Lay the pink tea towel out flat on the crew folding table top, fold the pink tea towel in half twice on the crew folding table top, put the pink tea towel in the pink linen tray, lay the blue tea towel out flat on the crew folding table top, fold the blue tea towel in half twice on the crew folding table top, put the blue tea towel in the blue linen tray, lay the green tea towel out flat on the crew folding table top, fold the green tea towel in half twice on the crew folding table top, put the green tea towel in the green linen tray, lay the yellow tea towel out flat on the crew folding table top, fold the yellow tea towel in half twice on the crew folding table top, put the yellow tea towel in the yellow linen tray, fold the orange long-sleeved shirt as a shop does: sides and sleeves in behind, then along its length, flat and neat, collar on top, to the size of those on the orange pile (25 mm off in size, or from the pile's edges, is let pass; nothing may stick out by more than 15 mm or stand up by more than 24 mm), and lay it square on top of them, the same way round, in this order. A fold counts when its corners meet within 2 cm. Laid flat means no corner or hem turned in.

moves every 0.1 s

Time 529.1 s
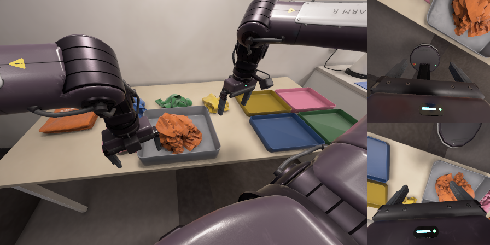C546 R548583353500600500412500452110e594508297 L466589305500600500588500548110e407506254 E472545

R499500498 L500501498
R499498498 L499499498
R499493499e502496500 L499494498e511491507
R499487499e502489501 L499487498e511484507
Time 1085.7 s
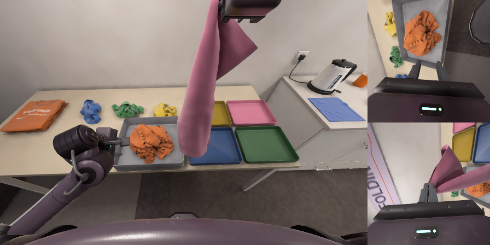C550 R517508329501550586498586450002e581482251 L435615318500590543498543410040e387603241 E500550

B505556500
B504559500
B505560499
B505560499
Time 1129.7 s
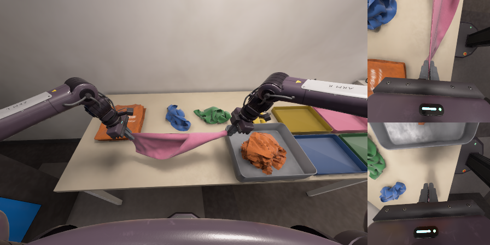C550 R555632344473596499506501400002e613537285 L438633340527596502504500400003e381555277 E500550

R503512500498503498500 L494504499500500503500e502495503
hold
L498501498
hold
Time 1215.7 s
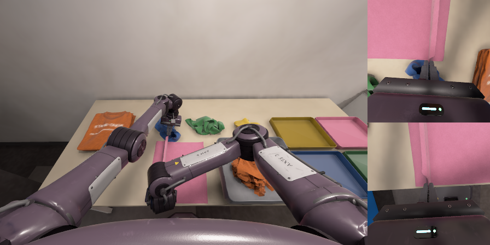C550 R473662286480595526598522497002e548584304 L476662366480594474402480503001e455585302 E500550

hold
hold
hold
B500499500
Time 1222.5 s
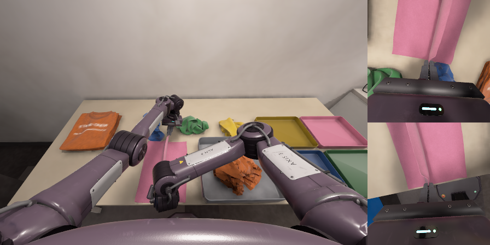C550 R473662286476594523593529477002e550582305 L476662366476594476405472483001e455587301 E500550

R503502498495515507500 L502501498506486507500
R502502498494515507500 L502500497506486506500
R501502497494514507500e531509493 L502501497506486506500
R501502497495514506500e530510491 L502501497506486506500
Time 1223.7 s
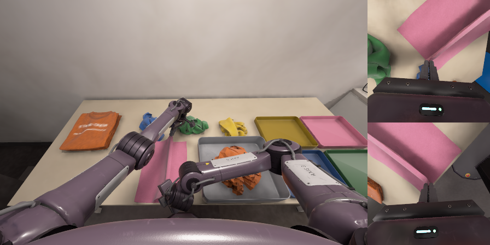C550 R476663285464591521552538424002e571592296 L479664366464591479443461428001e460588299 E500550

R499500499500502501500
L498499497
R499501499 L499500496500500500500
L499499496
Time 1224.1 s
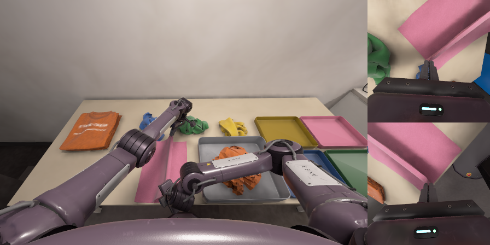C550 R477663285463591521551539423002e572592296 L480664366464591479444460427001e462586300 E500550

hold
hold
hold
hold
R497501498
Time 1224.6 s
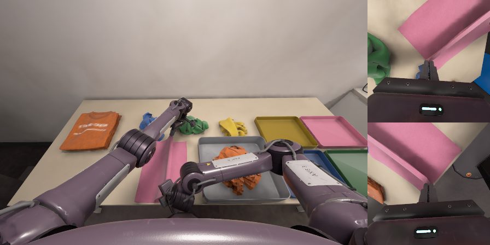C550 R477663285463591521551539423002e572592296 L480664366463591479444460428001e462586300 E500550

hold
hold
R498500499
hold
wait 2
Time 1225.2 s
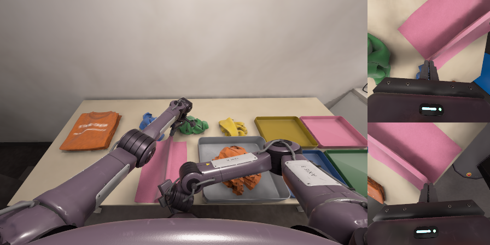C550 R476663285463591521551539423002e572593296 L480664366463591479444460428001e462586300 E500550

R500503498499500499500 L499501496501500499500
R503506498498499498500 L502504495502501498500e505498500
R508510497498498496500 L507509494502502496500e504503497
R513514498498497494500 L511512494503502494500e504508494
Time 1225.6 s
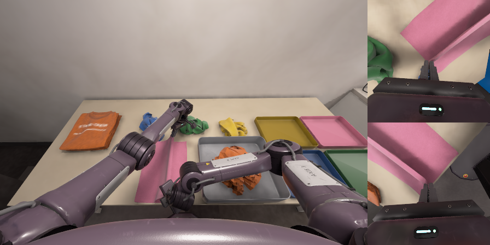C550 R479666284467593518554535424002e572593296 L482667365467592481441464428001e461588299 E500550

R515517498497497493500 L512515494504502493500e503510492
R515518499496497492500 L513516495505503492500e504508493
R514519498496496491500 L514518496505503491500e504508493
R514519499496496490500 L514518496505503490500
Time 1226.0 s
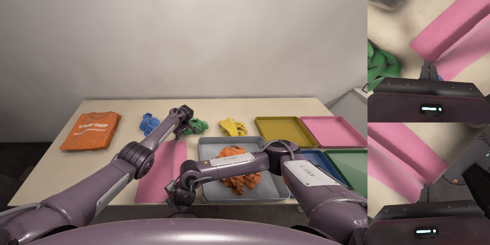C550 R486674284478597512562523425002e571593296 L489674365478597489434477428001e460594295 E500550

R514518499495497490500 L513518495505503490500
R513517499495497490500 L512517495505503490500
R511517499495497490500 L511516496505502490500
R508516499495497490500 L510515496505502490500
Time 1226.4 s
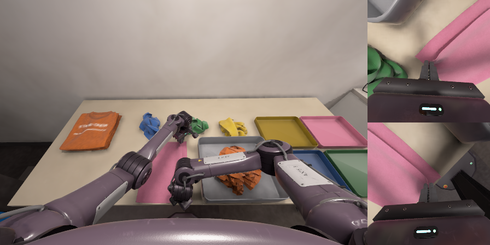C550 R492682284492600503568508427002e566594297 L495682363492600497429492430001e457601289 E500550

R506513499497498492500 L506513497504501492500
R504509499498499494500 L503510498502501494500
R502506499499500496500 L501506498501500496500
R500504500499500497500 L500503498501500497500
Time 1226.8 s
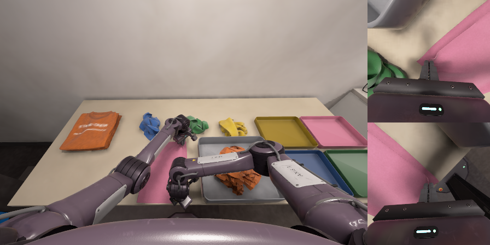C550 R494685284500600500569501428002e562595297 L496685363499600500428499430001e456604287 E500550

hold
R499501499
hold
hold
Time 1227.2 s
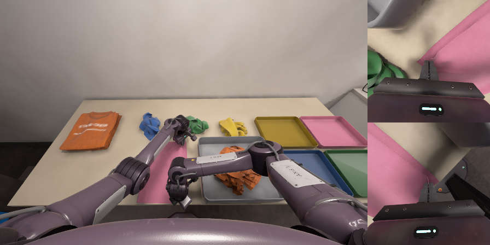C550 R494685284500600500569500428002e561595297 L496686363500600500428500431001e456605286 E500550

hold
hold
R500502499 L501500498
R502502499 L502500498
R504503498 L504500499
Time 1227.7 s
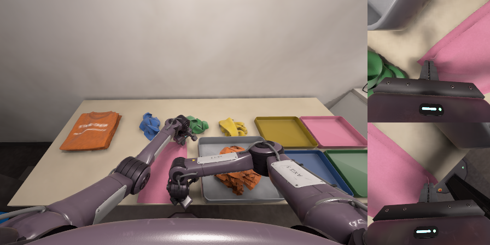C550 R495685284500600500569500428002e561595297 L497686363500600500428500431001e456604287 E500550

R504503498500500500514 L504499499500500500515
R502502498500500500509 L503499499500500500510
R501501498500500500523 L501500499501500500523
L500500499
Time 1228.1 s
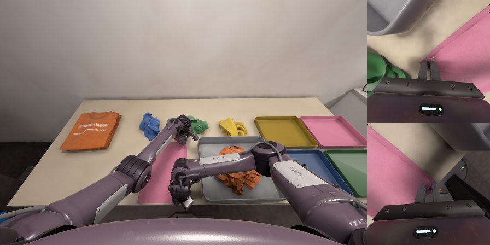C550 R496686283500600500569500428016e563595296 L499685363500600501428500431014e457603287 E500550

R500501499500500500514 L500500499500500500523
R501501498 L501500501
R503501496 L503499502
R505501494 L505499503
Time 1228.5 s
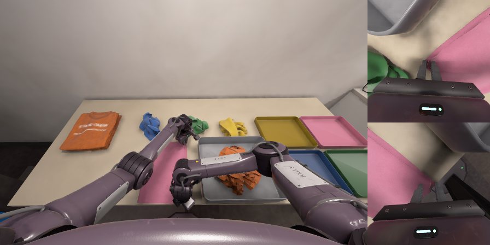C550 R498686282500600500569500428030e564595296 L500685365500600500428500431011e459601289 E500550

R505501492 L506499503
R505501492 L505498503500500499500
R505499494 L505497502
R504493495 L503491502500500500500e512474515
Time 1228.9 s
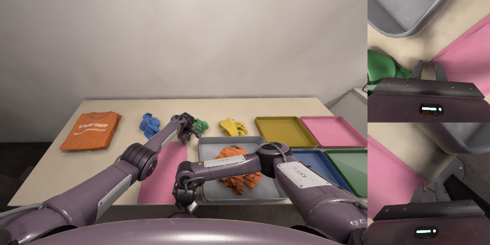C550 R500685280500600500569500428030e567596296 L503685367500600500428500431030e462595293 E500550

R502486496e512490505 L502484500e505481512
R500480497e508483510 L500477499e498495504
R499477498e506478514 L498475498e496503499
R500475498e505475515 L498474499e499501500
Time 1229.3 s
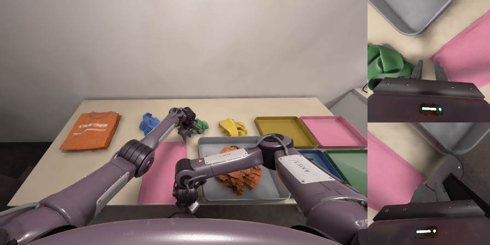C550 R501676279500600500569500428030e566590300 L504675368500600500428500431030e460593295 E500550

R500476498e505474514 L499475499e502498501
R500479498e504474512 L499479499e504496501
R500485498e504476510 L499484499e505494502
R498492498e506485505 L499491498e506493503
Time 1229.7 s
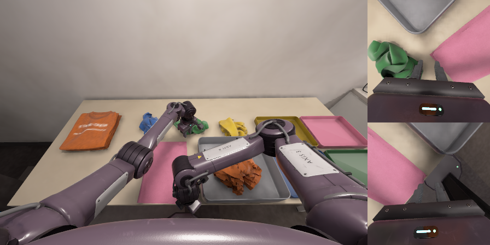C550 R501667278500600500569500428030e563580306 L504666369500600500428500430030e459595295 E500550

R498498499 Le506493503
hold
hold
R495507502500500500493e505493502 L495506494501500500493
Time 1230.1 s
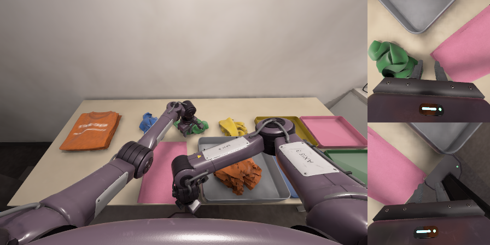C550 R501667279500600500569500428030e563579306 L504666369500600500428500431030e459594295 E500550

R490513506500500500481e499490504 L491514489501500500481
R486518510e498496502 L487520485
R485522513500500500470e499503498 L486521484500500499470
R486524511 L485524484
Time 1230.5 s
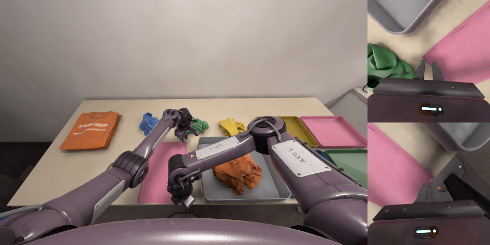C550 R496676283500600500569500428003e558579307 L499675363500600501428501430010e455602290 E500550

R487522509501500500500 L487523487
R492520504 L492520492
R497517501 L496516496
R501513498 L500512500
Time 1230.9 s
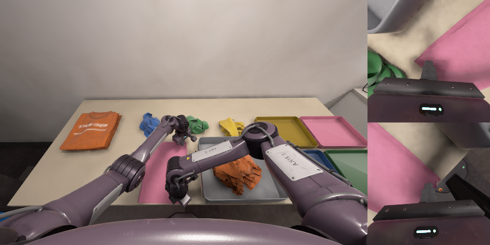C550 R494684285500600500569500428000e555583305 L496683360500600500428501430000e452604288 E500550

R503509497 L503508502
R503505495 L504504503500500500500
R504503493 L504502503
R504502493 L505502503
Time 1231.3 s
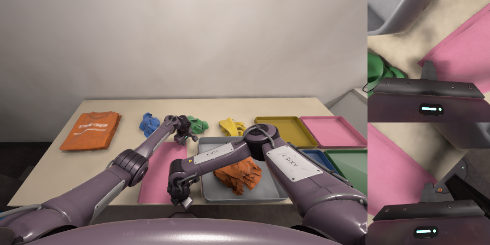C550 R496685283500600501569500428000e556584304 L498685362500600500428500430000e455600291 E500550

R504503493 L505501504
R504504494 L503502503
R503504496 L502502501
R501503497 L501502499
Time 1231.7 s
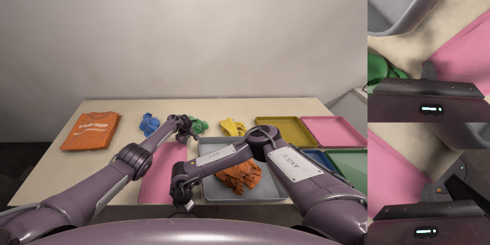C550 R497686281500600501569500428000e557585304 L500687364500600500428500430000e458596294 E500550

R500503497 L500501498
L499500498
hold
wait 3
L499500498
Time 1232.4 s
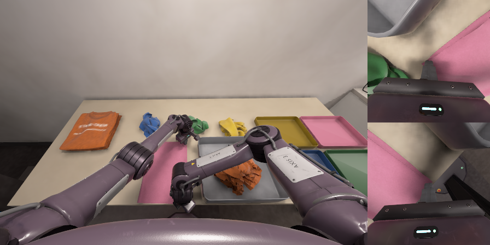C550 R498687281500600500569500428000e557585304 L500687365500600500428500430000e459595294 E500550

hold
hold
hold
R499499500 L498497497
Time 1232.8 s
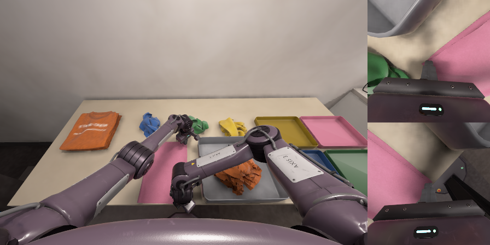C550 R498687281500600501569500428000e557585304 L501687365500600500428500430000e459594295 E500550

R499497500 L498494498
R499491499 L499489498
R500485499 L499484498
R500481499 L499481498
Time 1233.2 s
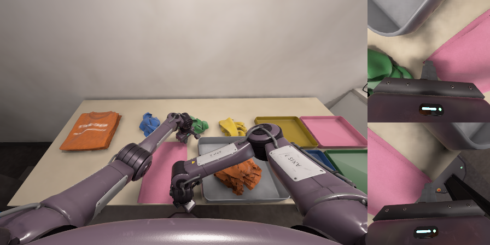C550 R498683281500600501569501428000e558583304 L501682365500600501428500430000e457596294 E500550

R500481499 L499480497
R499481500 L499480498
R499483500 L499482498
R499488499 L499487498
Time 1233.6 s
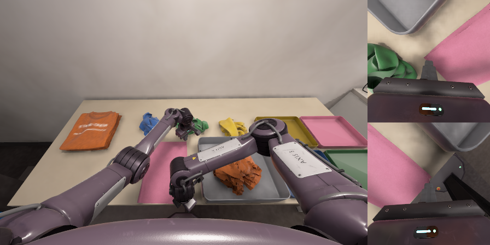C550 R498675281500600501569501428000e559579306 L501675365500600501428501430000e456599292 E500550

R498494499 L499493498
R498498499 L499497499
hold
hold
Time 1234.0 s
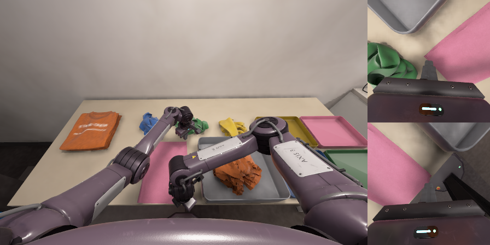C550 R498672281500600500569500428000e559579307 L501672365500600500428500430000e456599292 E500550

hold
hold
L499499497
hold
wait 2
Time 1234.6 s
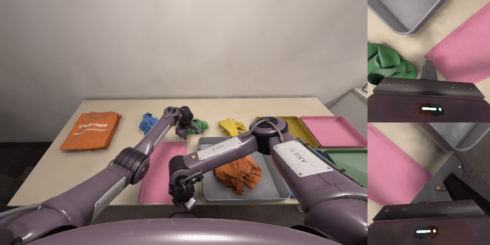C550 R498672281500600501569500428000e559579307 L501672365500600500428500431000e456599292 E500550

B499504500
B498516500
B496531500
L494500497 B495543500
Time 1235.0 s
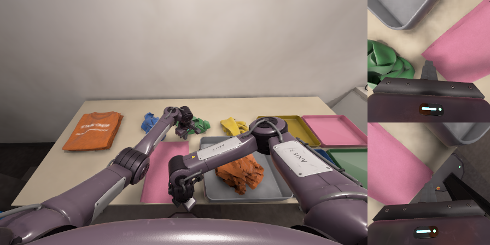C550 R497672281499600500569501428000e554579306 L499672365500600500428500431000e451599292 E500550

B494547501
B495543501
B496532501
B498516500
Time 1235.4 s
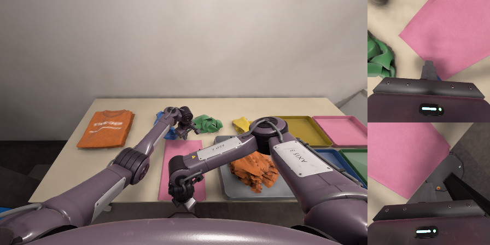C550 R499672281501600501569500428000e562579307 L502672365501600500428501430000e458599292 E500550

hold
hold
hold
hold
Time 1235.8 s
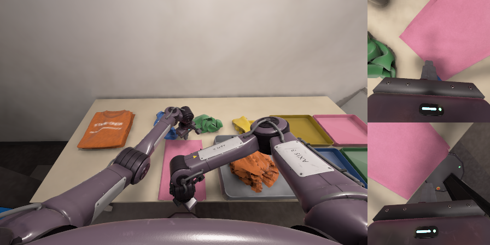C550 R498672281500600501569501428000e558579307 L501672365500600500428500431000e455599292 E500550

hold
hold
hold
hold
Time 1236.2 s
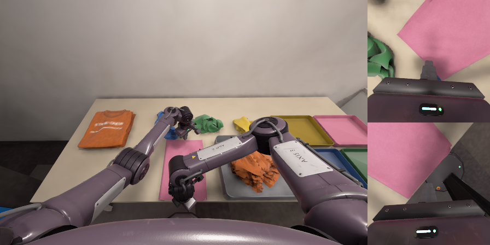C550 R498672281500600500569500428000e560579307 L501672365500600500428500430000e456599292 E500550

hold
R500500503500502500500 L497499499500498500500
R502499508500504500514 L494499499500495500514
R506497517500509500507 L491498499500491500507
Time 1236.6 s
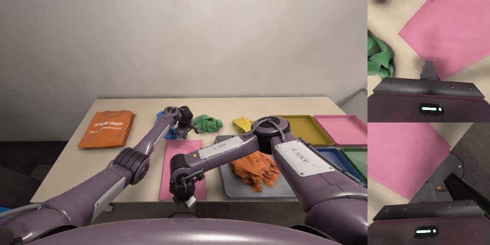C550 R499672283500600500567500426000e561578307 L500672365500600500431500428000e455600292 E500550

R509494525500513500509 L489497499500487500509
R511493531500515500500 L487496499500485500500
R512494533500516500512 L486496499500484500512
R513494534500516499500 L485496499500483500500
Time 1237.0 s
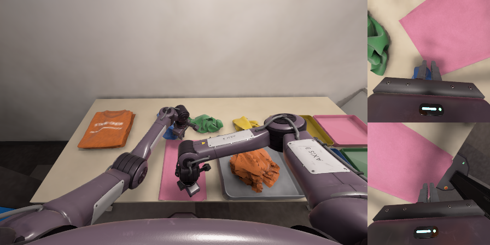C550 R504669296500600500549500413004e569575307 L495670365500600500448500415012e453603289 E500550

R513494534500516499511 L485496500500483500503
R513494534500516500500 L485496500500483500500
R512494533500516500504 L486496500500483500504
R512494534500516500500e519489497 L486496499500483500500
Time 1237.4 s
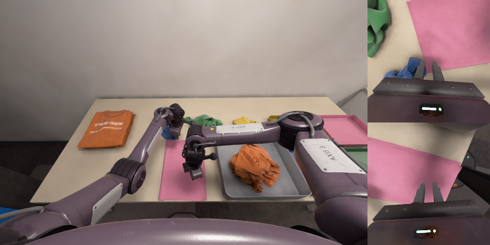C550 R509666309500600500530500405019e575571306 L490668366500600500469500405019e452606286 E500550

R512494534500517500503e516489497 L486497500500483500500
R510496532500517500500 L487498501500483500500
R509499531500517500503 L487500500500483500505
R508502530499516500500 L488501500500484500500
